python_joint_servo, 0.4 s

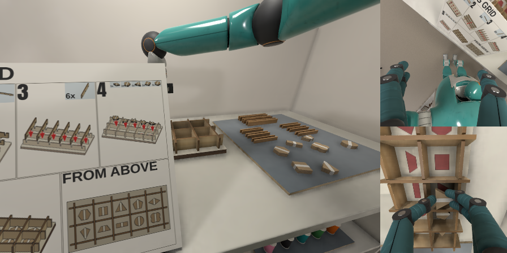R joints 76 61 -64 78 84 -83 64, 554 -313 75, 0 0 -100, 85 -52 0, 19, tips 0 -22 146, 12 10 147, -12 18 146. L joints 119 65 -52 107 -54 115 -8, 338 154 455, 0 0 -100, 0 -100 0, 126, tips 0 75 145, 12 -74 147, -12 -74 147. Torso joints 464. Base. Head -46 25. Camera 171 -66 264, 63 -65 -42, -72 -70 0
right.servo_j([1.332, 1.063, -1.124, 1.353, 1.472, -1.451, 1.116])
right.gripper.move(0.019)
right.move_thumb(0.000, -0.022, 0.146)
right.move_index(0.012, 0.010, 0.147)
right.move_middle(-0.012, 0.018, 0.146)
left.servo_j([2.084, 1.137, -0.905, 1.870, -0.934, 2.016, -0.140])
left.gripper.move(0.126)
left.move_thumb(0.000, 0.075, 0.145)
left.move_index(0.012, -0.074, 0.147)
left.move_middle(-0.012, -0.074, 0.147)
torso.move(0.464)
base.move(0.000, 0.000, 0.000)
head.move(-0.798, 0.438)

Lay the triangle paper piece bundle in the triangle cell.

right.servo_j([1.332, 1.063, -1.125, 1.353, 1.474, -1.449, 1.116])
right.gripper.move(0.021)
right.move_thumb(0.000, -0.024, 0.146)
right.move_index(0.012, 0.012, 0.147)
right.move_middle(-0.012, 0.019, 0.146)
left.servo_j([2.083, 1.136, -0.906, 1.870, -0.935, 2.015, -0.140])
head.move(-0.797, 0.437)
